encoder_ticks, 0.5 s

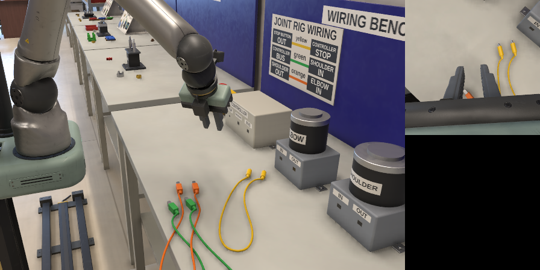R joints 49 21 5 108 33 56 -111, 450 -252 160, 32 36 -87, 73 -68 -1, 25. Torso joints 530. Base. Camera 129 -1089 524, 30 86 -40, 94 -33 -1
2602,2289,2106,3282,2426,2689,781,25,530,0,0,2048

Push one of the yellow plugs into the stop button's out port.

2587,2491,2122,3088,2396,2708,731,25,530,0,0,2048
